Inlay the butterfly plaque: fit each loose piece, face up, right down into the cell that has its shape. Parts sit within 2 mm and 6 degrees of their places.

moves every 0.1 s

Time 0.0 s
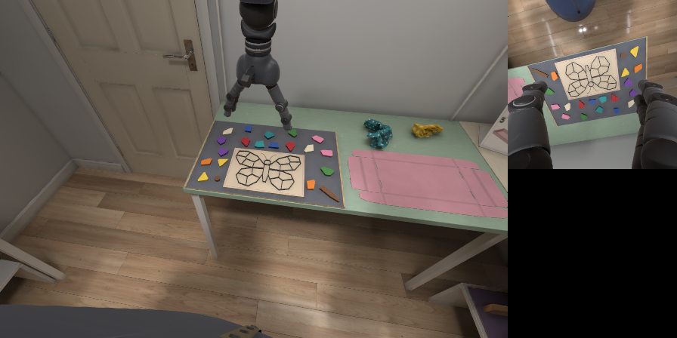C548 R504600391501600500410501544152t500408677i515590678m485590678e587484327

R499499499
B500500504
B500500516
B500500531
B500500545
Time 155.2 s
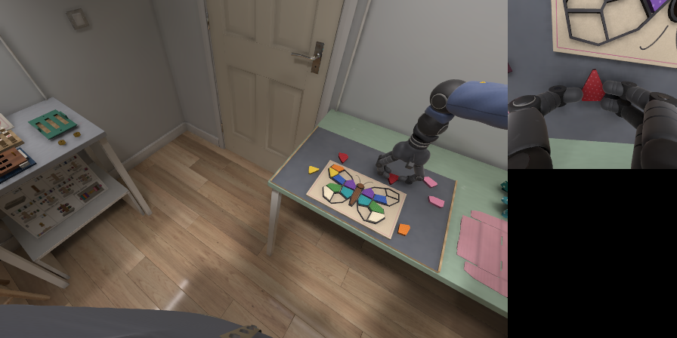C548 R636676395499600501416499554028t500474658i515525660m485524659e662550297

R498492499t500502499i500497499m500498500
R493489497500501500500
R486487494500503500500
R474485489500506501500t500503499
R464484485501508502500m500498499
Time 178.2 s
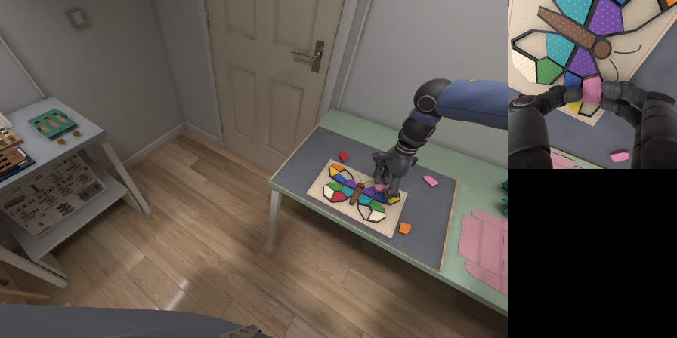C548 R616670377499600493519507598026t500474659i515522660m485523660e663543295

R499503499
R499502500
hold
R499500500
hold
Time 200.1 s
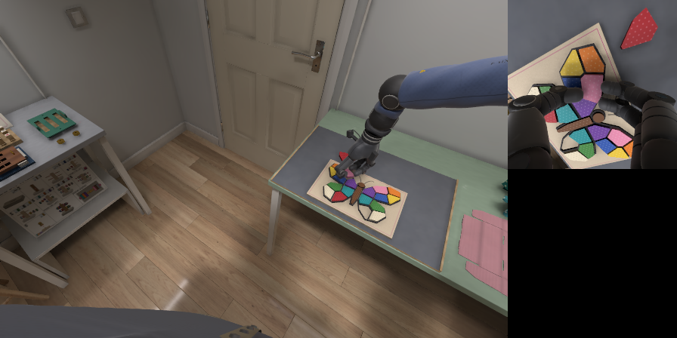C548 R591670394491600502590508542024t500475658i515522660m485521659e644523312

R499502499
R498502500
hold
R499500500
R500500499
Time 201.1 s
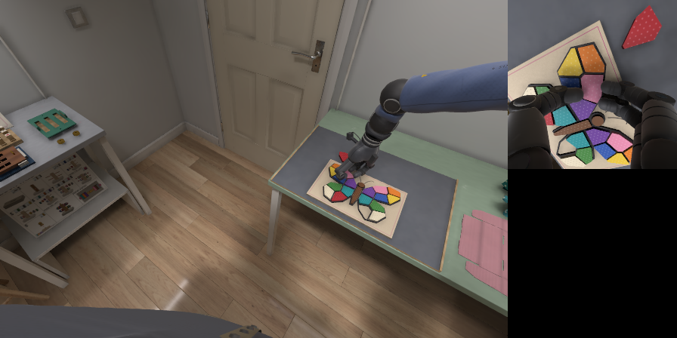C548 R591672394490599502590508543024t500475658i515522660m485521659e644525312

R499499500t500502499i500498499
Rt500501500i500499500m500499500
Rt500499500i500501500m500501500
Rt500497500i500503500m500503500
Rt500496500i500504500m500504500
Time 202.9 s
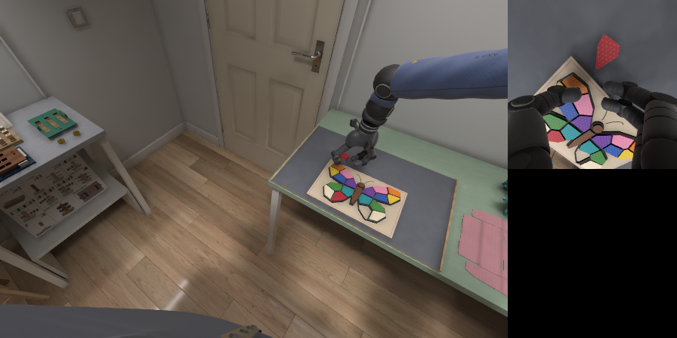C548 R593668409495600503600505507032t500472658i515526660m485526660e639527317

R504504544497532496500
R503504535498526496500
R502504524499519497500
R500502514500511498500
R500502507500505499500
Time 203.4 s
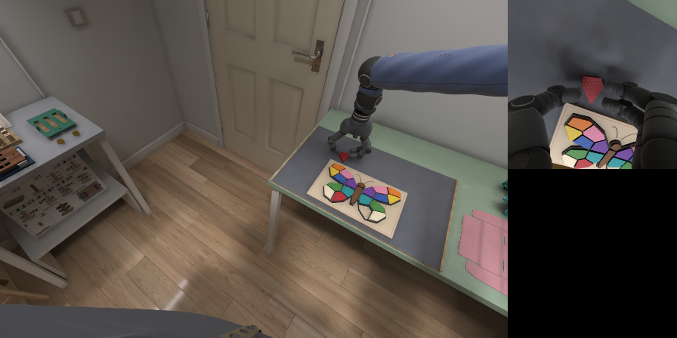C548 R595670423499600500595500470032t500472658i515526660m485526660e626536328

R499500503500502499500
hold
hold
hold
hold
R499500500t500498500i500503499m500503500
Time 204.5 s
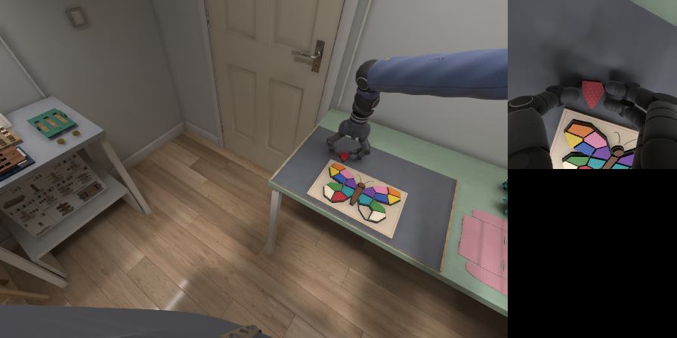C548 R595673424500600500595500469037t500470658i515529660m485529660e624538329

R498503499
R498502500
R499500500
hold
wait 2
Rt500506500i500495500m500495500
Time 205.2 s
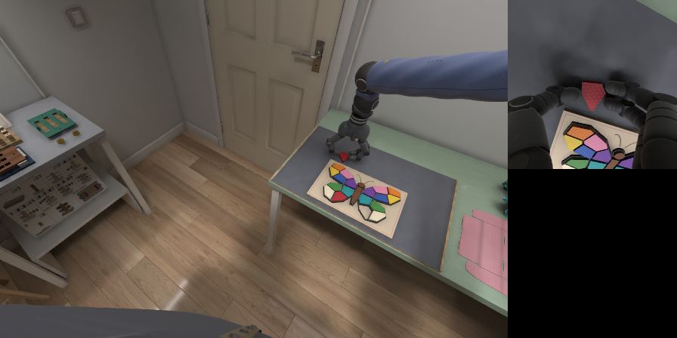C548 R595674424500600500595500469037t500470658i515529660m485529660e624539329

hold
Ri500495500m500495500
Ri500495500m500495500
Rt500498500i500499500m500499500
Rt500500499i500498499m500499499
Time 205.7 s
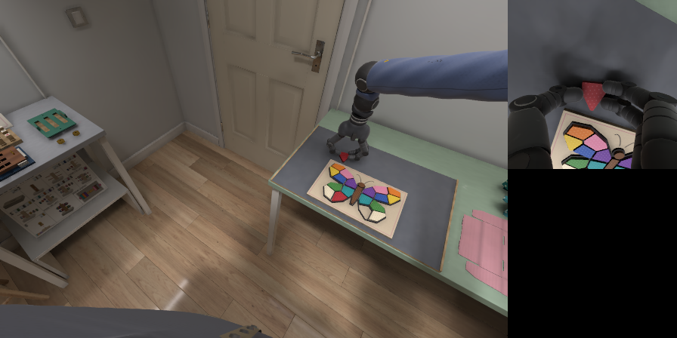C548 R595674424500600500595500469028t500474659i515524661m485524660e624539329

Rt500502498m500499498
Rt500504499i500497499m500497499
hold
hold
R499499499
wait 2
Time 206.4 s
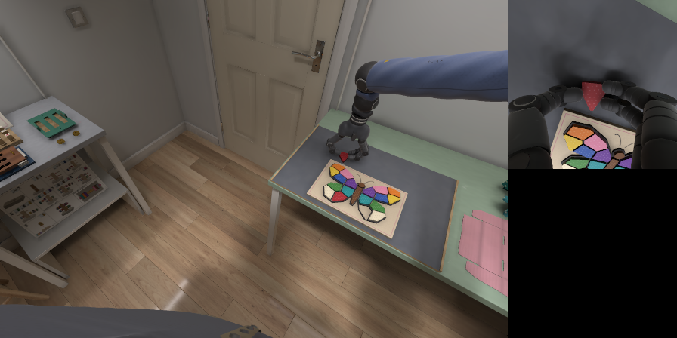C548 R595674424500600500595500469028t500474659i515524660m485524660e624539329

R499496499
R499493498
R499489493
R498487484
R498485472500499499500
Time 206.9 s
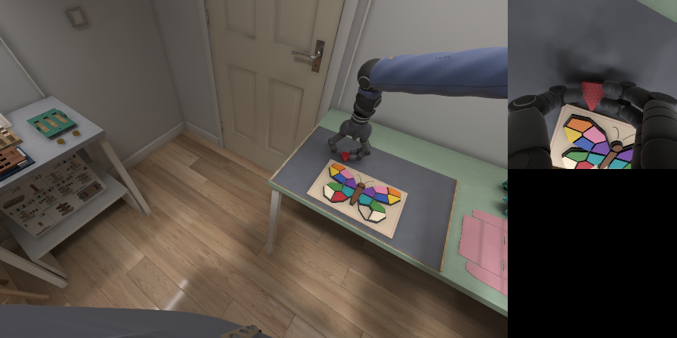C548 R595671420500600500595500469028t500474659i515524660m485524660e627536327

R499485460500498499500
R500489450499498499500
R500493444499498498500e528485476
R499496441499497498500
R499498441498497499500
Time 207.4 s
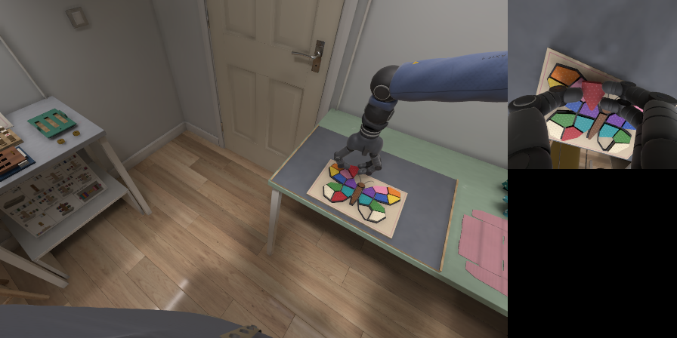C548 R595666394504600501596497473028t500474659i515524660m485524660e643526313

R499500441498497499500
R499501442498498498500
R499502447498498498500
R499502454498498499500e515498484
R499503465e511499488
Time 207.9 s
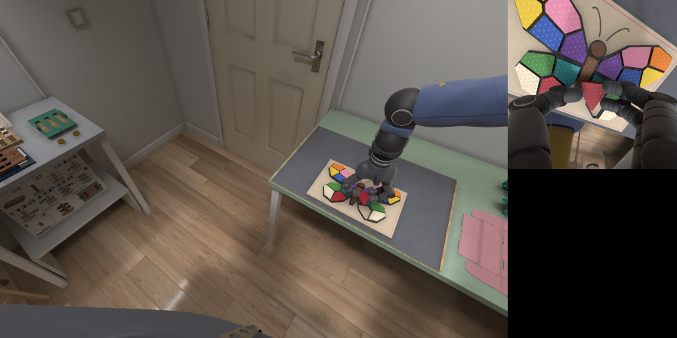C548 R595667364506600499597494477028t500474659i515524660m485524660e655524301

R499504476499499500500
R499503485499499499500
R499501492
R498500497499500500500
R499499499
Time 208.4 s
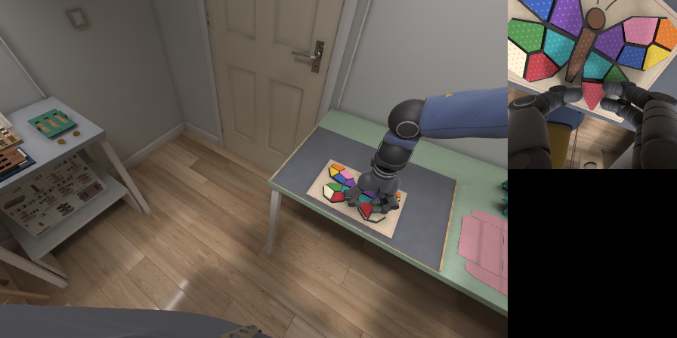C548 R595669357507600498597493478028t500474659i515524660m485524660e657524299

hold
hold
hold
R499500499
R500502499
R501503499500500501500
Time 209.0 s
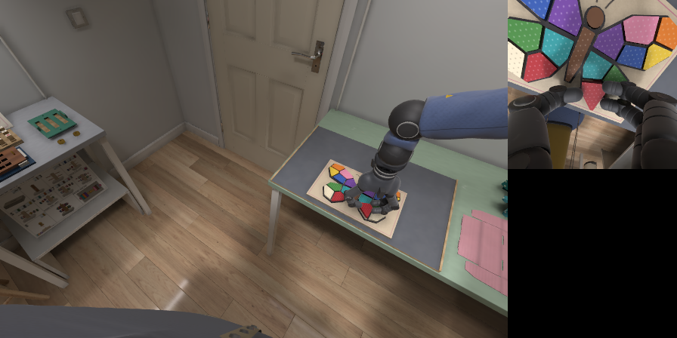C548 R595670357506600498597493478028t500474659i515524660m485524660e657525299

R500502499
R499502499
R498501500
R498501500
hold
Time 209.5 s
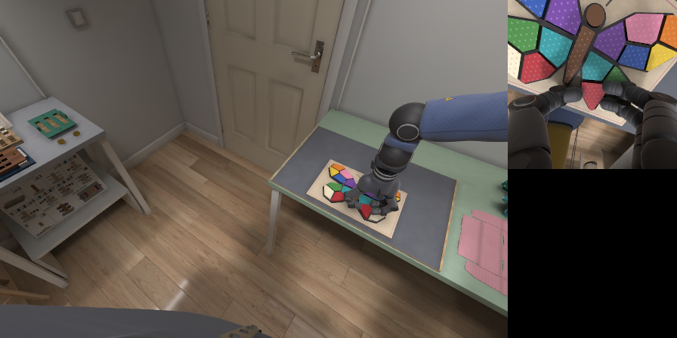C548 R595672357505600498597494478028t500474659i515524660m485524660e658526299

R499500499
R499501500
hold
R499499499
hold
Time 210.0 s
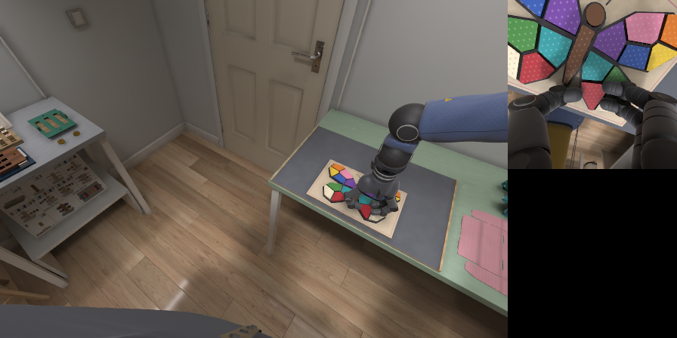C548 R595672357506600498597494478028t500474659i515524660m485524660e658527299

R499499500
hold
hold
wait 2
R499499500500500501500
hold
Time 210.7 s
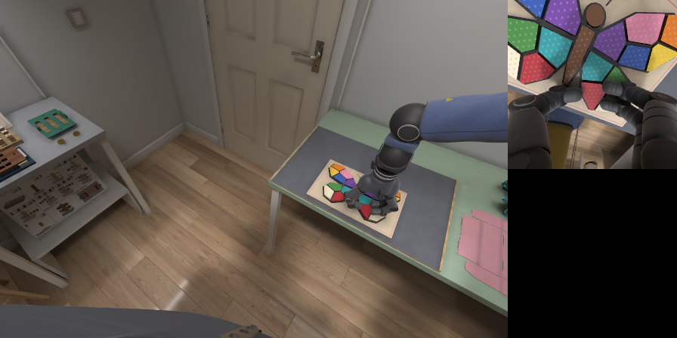C548 R595672357505600498597495478028t500474659i515524660m485524660e658527298

R499499500500500501500
R499500500
hold
hold
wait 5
R499499499499500500500t500504497
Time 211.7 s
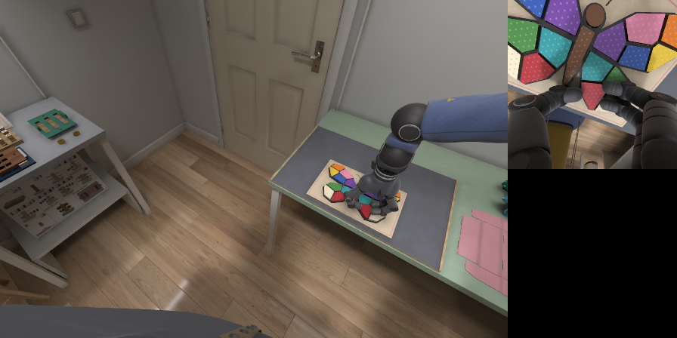C548 R595672357504600498598496478028t500474659i515524660m485524660e659527298

hold
R498500500
hold
hold
hold
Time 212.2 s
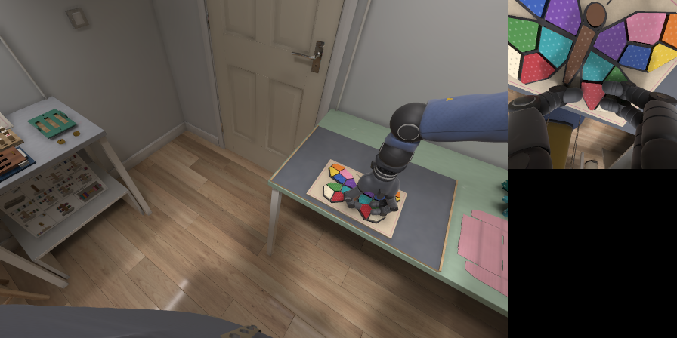C548 R595672357504600497598495478028t500474658i515524660m485524660e658527298

hold
hold
Rt500503499i500498500m500498500
Rt500501500i500499500m500499500
Rt500499500i500501500m500501500
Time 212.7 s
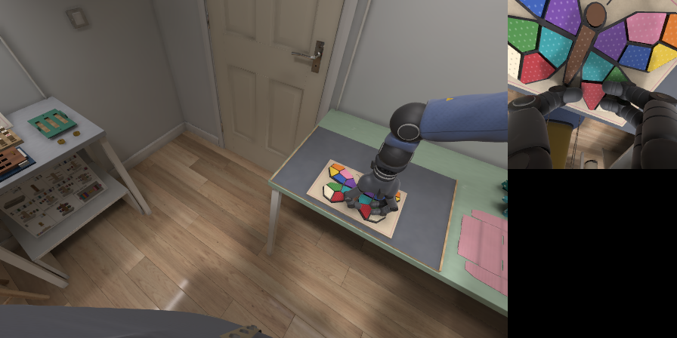C548 R595672357504600497598495478028t500473659i515524660m485524660e658527299

Rt500497500i500503500m500503500
hold
hold
Ri500502501
Ri500502501m500502501
Ri500502501
Ri500503501m500502501
Rm500502501
Rm500503501
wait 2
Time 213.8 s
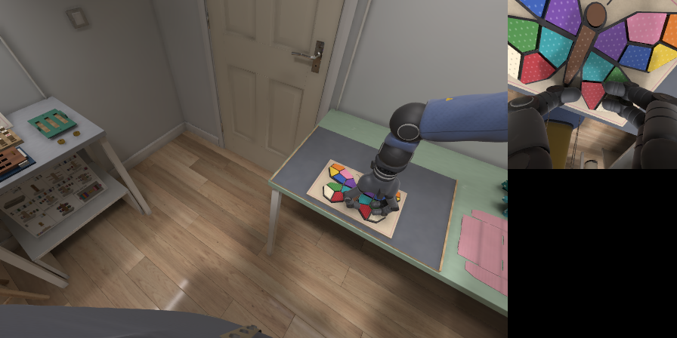C548 R595672357504600497598495478035t500470658i515527659m485527660e658527299

R499497499
R500492499500500501500
R502484499502500503500
R507477499503500504500i500499500m500499500
R516471497
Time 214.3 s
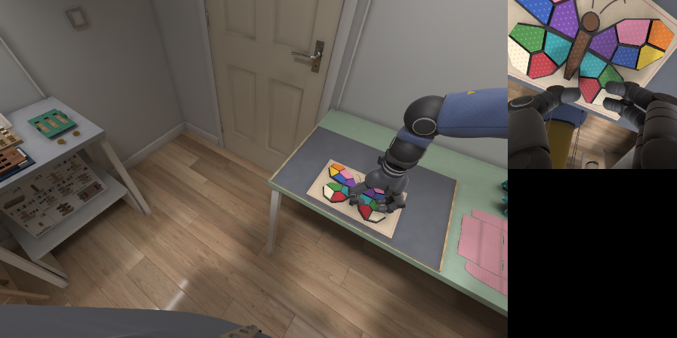C548 R598665356500600500598500478035t500470658i515528660m485528661e662524292

R524467497t500501500
R530465498e513480473
R536467497e513480471
R539471496e514486470
R539476495e513490471
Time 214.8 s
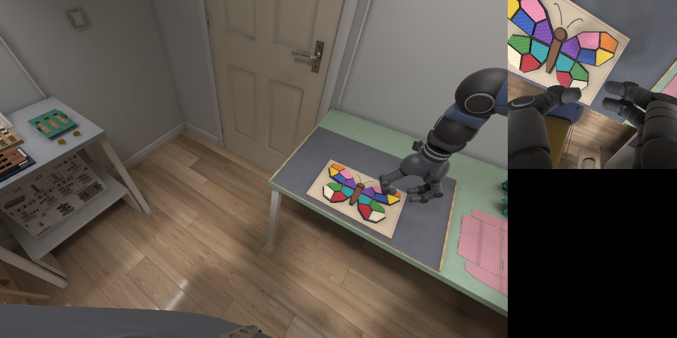C548 R616648355500600500598500478034t500471658i515528660m485528661e670514276

R538481496e511492475
R535485496
R530488497
R524493497
R517495498
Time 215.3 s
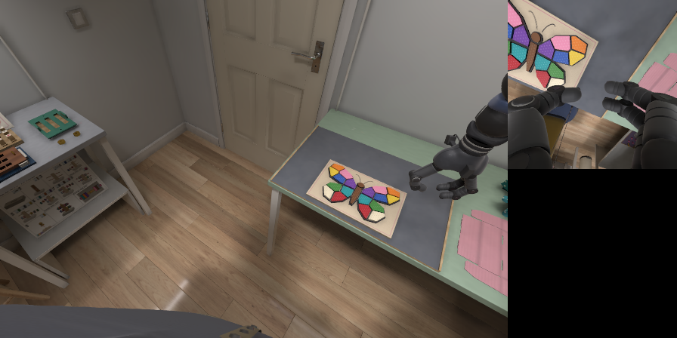C548 R633642353499600500598501478034t500471658i515528660m485528661e675511264

R510497499
R504498499
hold
hold
hold
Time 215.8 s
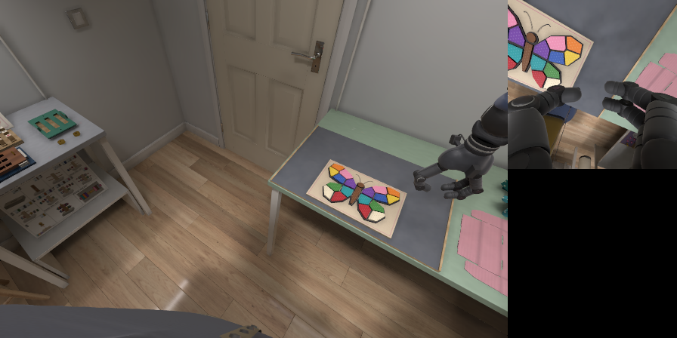C548 R635642353500600500598500478034t500471658i515528660m485528661e676511263

hold
hold
hold
hold
hold
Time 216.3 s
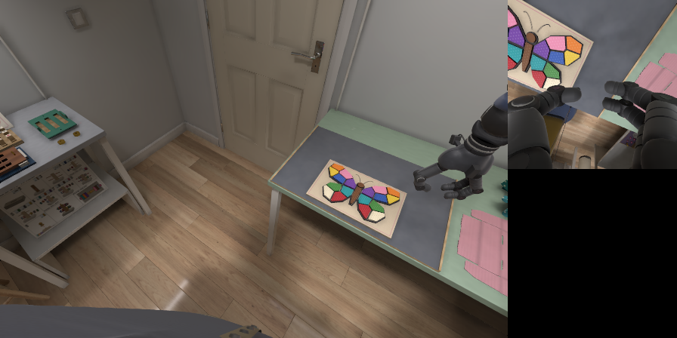C548 R635642353500600500598500478034t500471658i515528660m485528661e675511263

done
